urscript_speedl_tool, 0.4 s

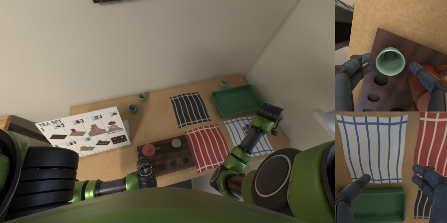R 499 712 283, 0 100 0, -96 0 -28, 77, tips 0 -48 145, 12 47 147, -12 47 147. L -117 831 74, 0 100 0, -49 0 87, 68, tips 0 43 145, 12 -42 147, -12 -42 147. Base. Camera 1655, 0 87 48, 100 0 0

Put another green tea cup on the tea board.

speedl(in_tool([0.000, 0.000, 0.000, 0.00, 0.00, 0.00]), a=5) # right
rq_move(98) # right
set_thumb([0.000, 0.000, 0.000]) # right
set_index([0.000, 0.000, 0.000]) # right
set_middle([0.000, 0.000, 0.000]) # right
speedl(in_tool([-0.072, 0.076, -0.150, 0.00, 0.00, -0.12]), a=5) # left
rq_move(115) # left
set_thumb([0.000, 0.000, 0.000]) # left
set_index([0.000, -0.003, 0.000]) # left
set_middle([0.000, -0.004, 0.000]) # left
set_base([0.000, 0.000, 0.000])
